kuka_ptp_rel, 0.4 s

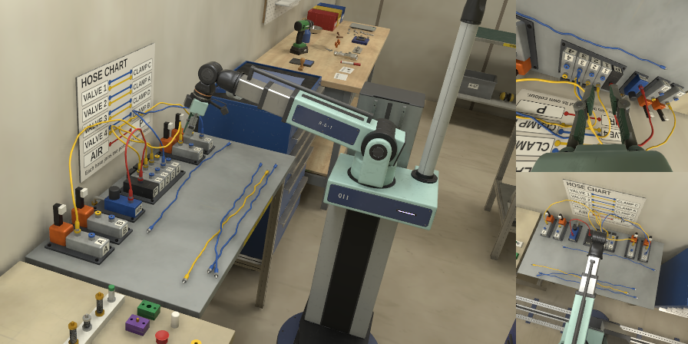R joints 87 101 70 71 6 -86 -23, 105 -647 239, 12 -25 -96, 90 45 -1, 26. Torso joints 706. Base. Camera 1712 34 1020, -86 -22 -46, -30 94 12

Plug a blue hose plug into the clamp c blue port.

PTP_REL {A1 3.32, A2 2.69, A3 4.0, A4 4.0, A5 -6.28, A6 -13.64, A7 -20.57}
